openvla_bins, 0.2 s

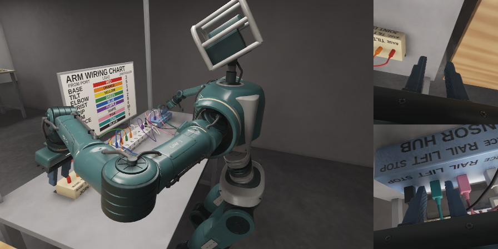R -175 -99 1582, -66 57 48, -33 35 -88, 30. L -377 155 600, -34 81 47, -33 36 -87, 30. Base. Camera 598, 3 -92 -39

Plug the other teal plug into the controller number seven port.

140 119 119 126 128 127 69 128 128 128 128 128 128 69 128 128 128
